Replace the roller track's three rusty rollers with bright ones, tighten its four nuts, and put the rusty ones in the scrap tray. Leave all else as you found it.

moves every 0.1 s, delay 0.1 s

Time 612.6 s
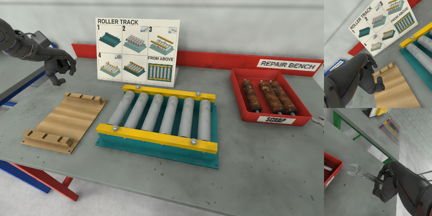C545 R620592307500600500598500478005t518532607i518559607m506545563r490543556l478541551e630534243 L419572357499600500481500402018t517476607i517430608m507457574r490460566l479461559e374540269

hold
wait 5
R497494498500495501500
R495490497499489502500
R493488497499487503500
R491489498499487503500
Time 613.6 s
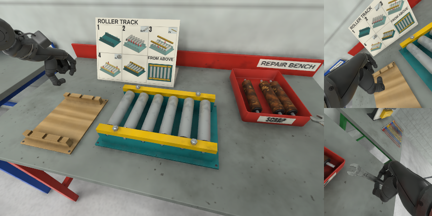C545 R618589307498600499599502488005t518532607i518559607m506545563r490543556l478541551e631534241 L419572357499600500481500402018t517476607i517430608m507457574r490460566l479461559e374540269

R483489500500487504500e499494497
R474489501499487504500
R468490501499487503500t501507496
R466490502499487503500
R464493503499487503500
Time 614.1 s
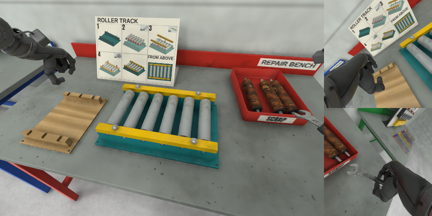C545 R606584307493600496599507511005t518532607i518559607m506545563r490543556l478541551e630531240 L419571357499600500481500402018t517476607i517430608m507457574r490460566l479461559e374540268

R461496504499488503500e490490516
R459498504499488504500
R460498505500487504500
R460498505500487504500
R460498505499487503500
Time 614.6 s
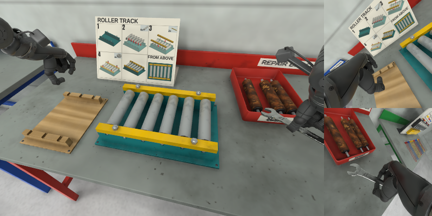C545 R585582309488599493593513533005t518532607i518559607m506545563r490543556l478541551e625527249 L419571357499600500481500402018t517476607i517430608m507457574r490460566l479461559e374540268

R460498505499487503500e484491520
R460498505499487504500
R460498504499488504500
R460500505499487504500
R461499506500487503500i501496499
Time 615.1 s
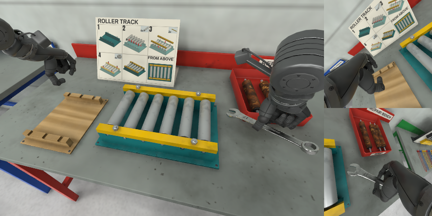C545 R565583312485598488584519552005t518532607i518559607m506545563r490543556l478541551e617524260 L419571357499600500481500402018t517476607i517430608m507457574r490460566l479461559e374540269

R462499505500487504500e481496518
R461499504499488504500
R462498505499488504500
R461498505500487503500
R461497505500487503500
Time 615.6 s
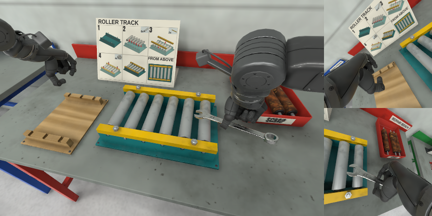C545 R544583315483597483568524569005t518533607i519559608m506545563r490543556l478541551e607523270 L419572357499600500481500402018t517476607i517430608m507457574r490460566l479461559e374540269

R460497505500487504500e476500517
R460498504499487504500
R463501504499487504500
R466504505500488503500
R467506505500488503500e479505513
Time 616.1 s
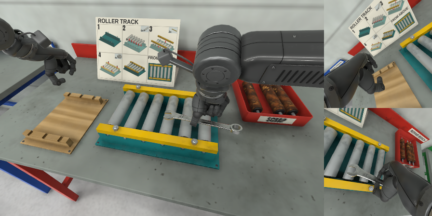C545 R522583318482596476547529584005t518533607i519559608m506545563r490543556l478541551e595524279 L419571357499600500481500402018t517476607i517430608m507457574r490460566l479461559e375540269

R466505504499487504500
R467505504499487504500
R467504505500487504500
R468504506500487504500
R469504506500488503500
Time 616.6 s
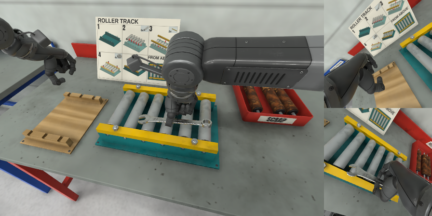C545 R504586320483594471524533591005t518533607i519559608m506545563r490543556l478541551e583527285 L419571357499600500481500402018t517476607i517430608m507457574r490460566l479461559e375540268

R474506505500491502500e479506508
R480508503500495502500
R484508503500497502500
R485506502500497502500
R491503501
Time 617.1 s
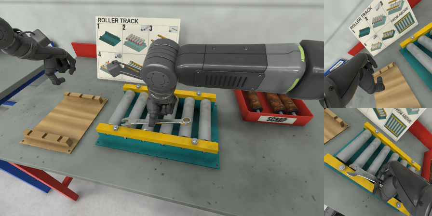C545 R492590323484593468511534593005t518533607i519559608m506545563r490543556l478541551e574531289 L419571357499600500481500402018t517476607i517430608m507457574r490460566l479461559e375540268

R497500500501499500500
hold
hold
hold
hold
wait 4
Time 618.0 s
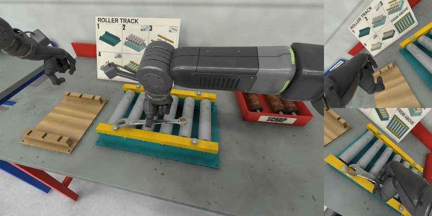C545 R490591323484593468510534594005t518533607i519559608m506545563r490543556l478541551e572532290 L419571357499600500481500402018t517476607i517430608m507457574r490460566l479461559e375540268

R501498498
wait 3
R501502498
R500504498501501500500
R499506497501502499500
R498505497501502499500
R498505496501502499500
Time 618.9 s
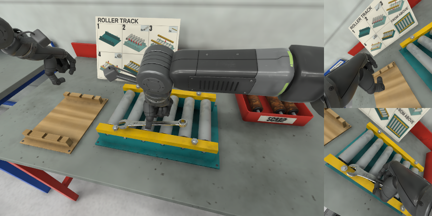C545 R490592323484594469511533594005t518533607i519559608m506545563r490543556l478541551e571533290 L419571357499600500481500402018t517476607i517430608m507457574r490460566l479461559e375540268

R499504497
R500503498501501500500
hold
hold
hold
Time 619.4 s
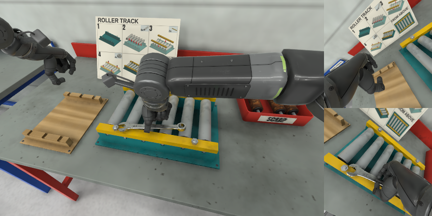C545 R489595322484594471514531594005t518533607i519559608m506545563r490543556l478541551e571534290 L419571357499600500481500402018t517476607i517430608m507457574r490460566l479461559e375540268

hold
R499498498
R497498498
R496498498
R496498498
R501498499
hold
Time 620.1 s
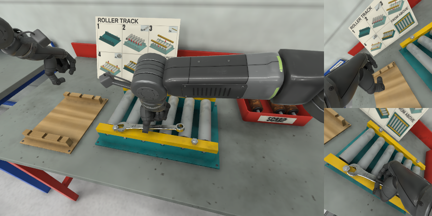C545 R488595322484594471514531594005t518533607i519559608m506545563r490543556l478541551e569534291 L419571357499600500481500402018t517476607i517430608m507457574r490460566l479461559e375540268

hold
hold
hold
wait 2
R501499499501499500500
R501498499503499499500
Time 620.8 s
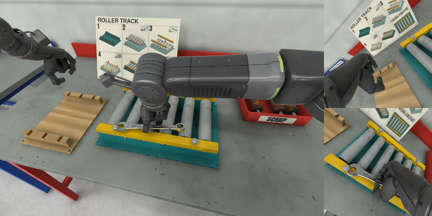C545 R488595322484594471514531594005t518533607i519559608m506545563r490543556l478541551e570534291 L419571357499600500481500402018t517476607i517430608m507457574r490460566l479461559e375540268

R501498499504498499500
R501498499505498499500
R500498499
R498498498
R497498498
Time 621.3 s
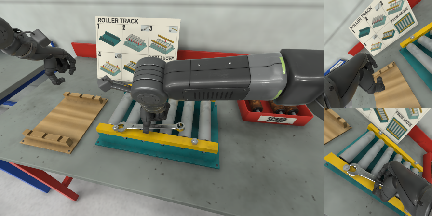C545 R488595322486596476512526596005t518533607i519560608m506545563r490543556l478541551e570533290 L419571357499600500481500402018t517476607i517430608m507457574r490460566l479461559e375540268

R501498499
hold
hold
hold
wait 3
R501499500501498500500
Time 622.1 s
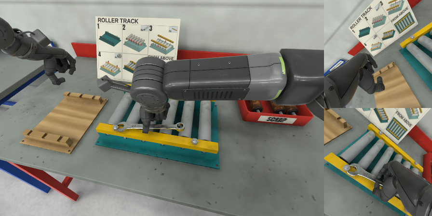C545 R488595322486596476512526596005t518533607i519560608m506545563r490543556l478541551e570533290 L419571357499600500481500402018t517476607i517430608m507457574r490460566l479461559e375540268

R501499502501496500500
R501499504500494500500
R501499505500493499500
R501499505500493499500
R501499505500493500500
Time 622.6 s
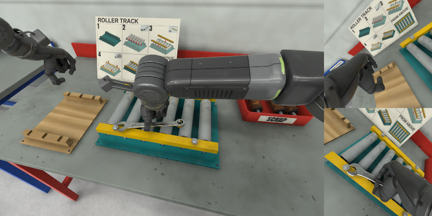C545 R488595324489596475503525597005t518533607i519560608m506545563r490543556l478541551e570534290 L419571357499600500481500402018t517476607i517430608m507457574r490460566l479461559e375540268

R501499504500495500500
R500499501
R499498499501499500500
R498498499
R499497498
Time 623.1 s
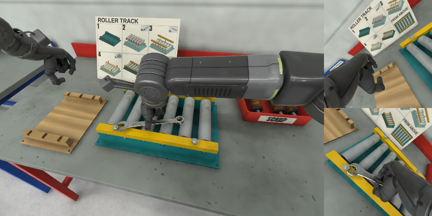C545 R488595326491596475498525597005t518533607i519560608m506545563r490543556l478541551e570535291 L419571357499600500481500402018t517476607i517430608m507457574r490460566l479461559e375540268

R499498497500501500500
R499498496
R499499495500501500500t502506497i500495497
R499498495500502500500
R501498500500500500500
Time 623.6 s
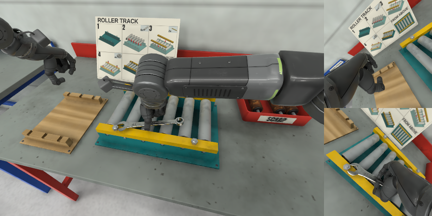C545 R488595325491596475499525597005t518533607i518560608m506545563r490543556l478541551e570534291 L419571357499600500481500402018t517476607i517430608m507457574r490460566l479461559e374540268

hold
hold
hold
hold
hold
R502497497498503499500
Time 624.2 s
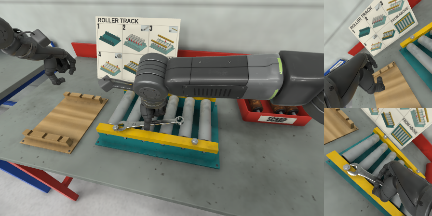C545 R488595325491596475499525597005t519532607i518559608m506545563r490543556l478541551e570534291 L419571357499600500481500402018t517476607i517430608m507457574r490460566l479461559e375540268

R502496495496504499500
R500496495497504499500
R500497497498503500500
R500498498
hold
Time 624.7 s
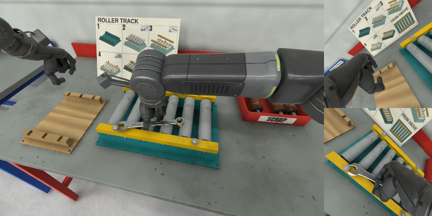C545 R488594324491595472504529596005t519532607i518559608m506545563r490543556l478541551e569534291 L419571357499600500481500402018t517476607i517430608m507457574r490460566l479461559e375540268

hold
R500499498499500500500
R500499498498501500500
R500499498496501500500
R500498498495501500500
R500498498495501500500
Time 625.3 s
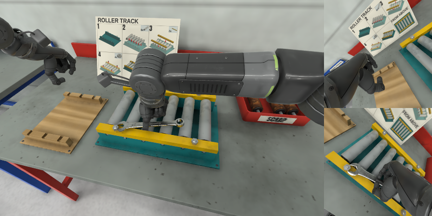C545 R488594323490595469506532595005t519532607i518559607m506545563r490543556l478541551e568535291 L419571357499600500481500402018t517476607i517430608m507457574r490460566l479461559e375540268

R500498498496501500500
R500499498498501500500
R500498498501501500500
R500498499504500500500t500507496
R501498499505500500500
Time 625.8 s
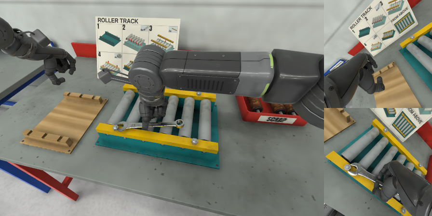C545 R487594323489593464508537592005t519532607i518559607m506545563r490543556l478541551e567535291 L419571357499600500481500402018t517476607i517430608m507457574r490460566l479461559e375540268

R501498499505500500500
R501498498505500500500
R500498498505500500500
R500499498505500500500
R500499498505500500500
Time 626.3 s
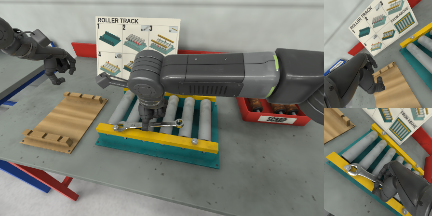C545 R487594323490595472507529595005t519532607i518559607m506545563r490543556l478541551e568534291 L419571357499600500481500402018t517476607i517430608m507457574r490460566l479461559e375540268

R500499498505500499500
R500498499505500500500
R500498498505500500500
R500498498
R500498498499501500500
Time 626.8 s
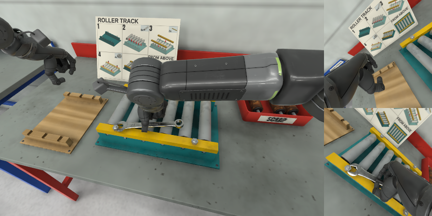C545 R487594323490597479508521597005t519533607i518559608m506545563r490543556l478541551e568532291 L419571357499600500481500402018t517476607i517430608m507457574r490460566l479461559e375540268

R500499498496502500500
R500499498495502500500
R500499498495502501500
R501498498495502501500
R501499498
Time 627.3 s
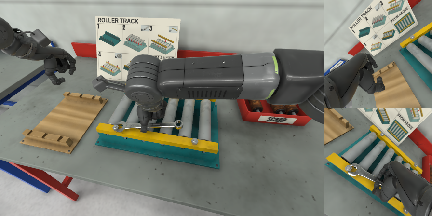C545 R487594322489597476510525596005t519533607i518559608m506545563r490543556l478541551e567533291 L419571357499600500481500402018t517476607i517430608m507457574r490460566l479461559e375540268

R500499498498501500500
hold
R500498499500500500500
hold
Rt499506496
hold
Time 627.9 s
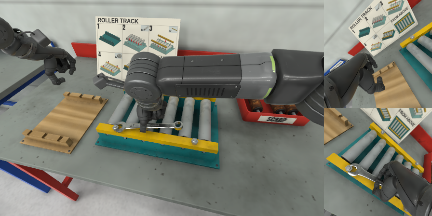C545 R486594322488595472512529595005t518533607i518559607m506545563r490543556l478541551e567534291 L419571357499600500481500402018t517476607i517430608m507457574r490460566l479461559e375540268

hold
R500499499
R498499499
R497499498
R497499498e496506502
R497499498
R497500498e496510503
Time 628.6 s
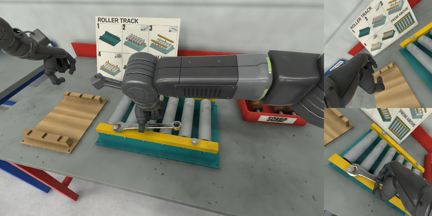C545 R485594322488595472512529595005t518533607i518559607m506545563r490543556l478541551e566535291 L419571357499600500481500402018t517476607i517430608m507457574r490460566l479461559e375540268

R497499498
R497500498
hold
hold
hold
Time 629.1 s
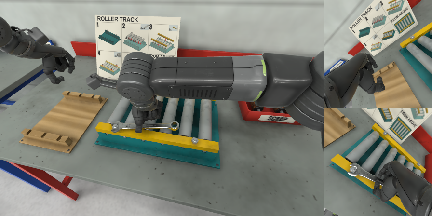C545 R483594321489595472512529595005t518533607i518559607m506545563r490543556l478541551e564536292 L419570356499600500481500402018t517476607i517430608m507457574r490460566l479461559e375540268

R500498498500501500500t500507496i501494498
R500498496500503500500
R500498495500504500500
R500499495500504500500t500508495
R500499494500504500500
R500498494500505500500
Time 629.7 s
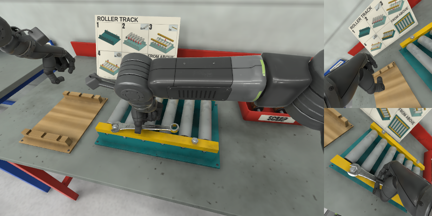C545 R483594320487595473516529594005t518533607i518559607m506545563r490543556l478541551e564536292 L419570356499600500481500402018t517476607i517430608m507457574r490460566l479461559e375540268

R500498494500505500500
R499498495500504500500
R499498495500504500500
R499498495500505500500
R499499494500505500500
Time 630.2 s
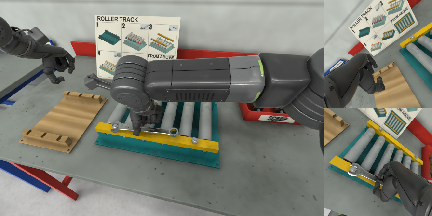C545 R483594318485595474525529592004t518533607i518559608m506545563r490543556l478541551e563535292 L419570356499600500481500402018t517476607i517430608m507457574r490460566l479461559e375540268

R499499494500504500500
R499498495500504500500
R499498495500505500500
R499498495500505500500
R499499494500504500500
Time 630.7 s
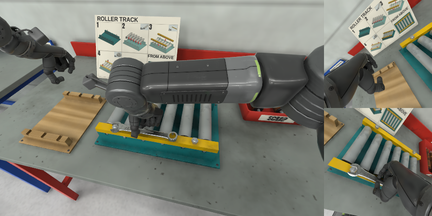C545 R482594316483595475533529590004t517533607i518559608m506545563r490543556l478541551e561535292 L419570356499600500481500402018t517476607i517430608m507457574r490460566l479461559e374540268

R499499494500504500500
R499499494500504500500
R498498494500505500500
R498498494500505500500
R498498495500504501500
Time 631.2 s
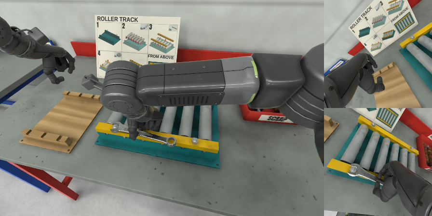C545 R482594315481595477541529587004t517533607i518560608m506545563r490543556l478541551e560535291 L419570356499600500481500402018t517476607i517430608m507457574r490460566l479461559e374540268

R498499495500504501500
R498499494500505500500
R498499494500505500500
R498499495500504500500
R498498495500504500500
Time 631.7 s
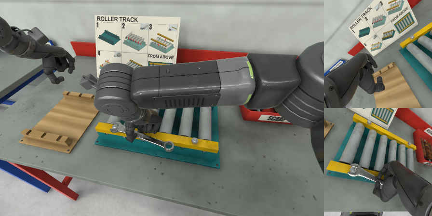C545 R481594313478595479548529582004t517533606i518560608m506545563r490543556l478541551e558534291 L419570356499600500481500402018t517476607i517430608m507457574r490460566l479461559e374540268

R498498494500504500500
R501499499500500500500
Rt501502500i502492496
hold
R500498499t500501501
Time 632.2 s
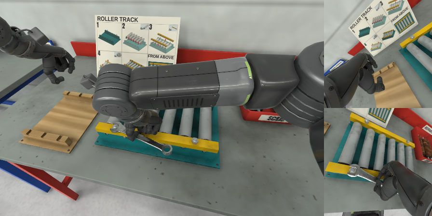C545 R481594313478595480551529581000t518540602i519557607m506545563r490543556l478541551e558534292 L419570356499600500481500402018t517476607i517430608m507457574r490460566l479461559e375540268

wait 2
Lt502499501i500498502
Lt523487503i499483508m499498514r500501505l500500501
Lt542468497i501456506m497475543r499495530l500500514
Lt544450483i507439492m497425545r495456553l494483538
Lt524443470i507452485m499396509r490411535l484440538
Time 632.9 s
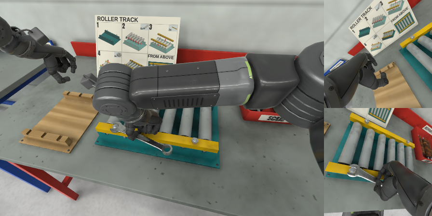C545 R481594313478595480551529581000t518541603i519557608m506545563r490543556l478541551e558534292 L419570356499600500481500402017t532469610i516418614m506457585r490461570l479461561e375540268

Lt496450469i508477487m501420482r493409501l479421510
Lt488471481i505491492r500446482l488439486
Lt495489489m500496497r502483488l498479488
Lt496501503i502504504m500519513r501500500l501498498
Lt494510513i502517514m500575519r503544517l501516510
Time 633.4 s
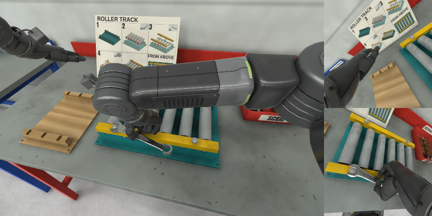C545 R481594313478595480551529581000t518541603i519557608m506545563r490543556l478541551e558534292 L419570356499600500481500402029t560398574i526359599m504349605r483362604l460382589e375540268

Lt485517519i502523517m501603481r506591498l510558510
Lt477519515i501523515m501579445r507589457l517577478
Lt481511507m501533448r504549438l514556454
Lt489504500l509518458
Lt497502500i500503501m500500493r500499486l503501485
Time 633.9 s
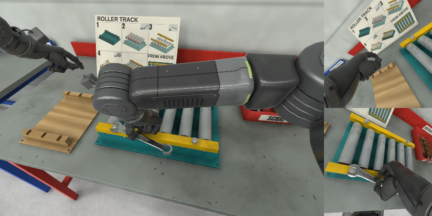C545 R481594313478595480551529581000t518541603i519557608m506545563r490543556l478541551e558534292 L419570356499600500481500402000t536418594i529387620m505460573r490463573l476463574e375540268

Lt499504502m500499495l501499495
R500499499500501500500 L501499498500503500500t500504502m500499496l500500498
L502500496501509499500t500503500
L503502494502513498500t499501499l500500499
L504502493502515497500t499500500
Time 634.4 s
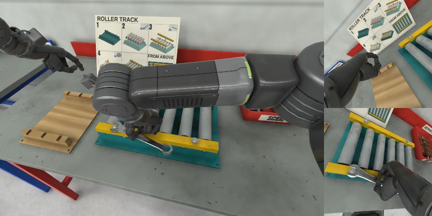C545 R481594313478595480552529580000t518541603i519557608m506545563r490543556l478541551e558535292 L419570356500600500478500402000t533422595i529390621m505460564r490462559l478463555e374540267

L504502493502515497500
L504503493502515497500
L504503493502515498500
L504502493502516498500
L504502492501516498500
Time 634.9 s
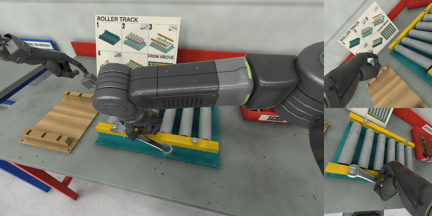C545 R481594313478595480552529580000t518541603i519557608m506545563r490543556l478541551e558535292 L421573353505600503451505413000t532422595i529390621m505460564r490462559l478463555e372544264

L504502492501515498500
L504502493501515497500
L504503493502515497500
L504503493502515497500
L504503493502515498500
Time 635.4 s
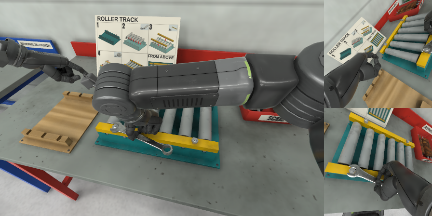C545 R481594313478595480552529580000t518541603i519557608m506545563r490543556l478541551e558535292 L423575350510599504429510431000t532422595i529390621m505460564r490462559l478463555e372546264

L504502493501515498500
L505502493501515498500
L505502494502515497500
L504503494502516498500
L504502494501515498500
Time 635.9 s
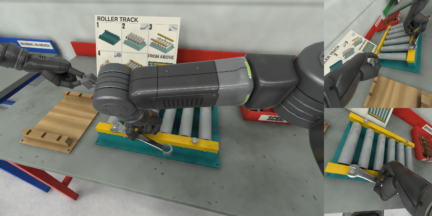C545 R481594313478595480552529580000t518541603i519557608m506545563r490543556l478541551e558535292 L426577348515599503413515453000t532422595i529390621m505460564r490462559l478463555e372546265

L504502493501515498500e504496507
L504503493501515497500
L504503493502516498500
L504504493502515498500
L504502494502515498500
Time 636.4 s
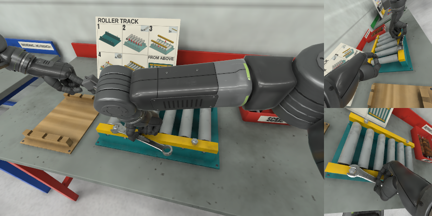C545 R481595314478595480552529580000t518541603i519557608m506545563r490543556l478541551e558535292 L427580346520598501405520477000t532422595i529390621m505460564r490462559l478463555e374546270

L504502493501515498500
L505502493501515498500
L505503493501515498500e506497512
L504503493501516497500
L506503493501513498500
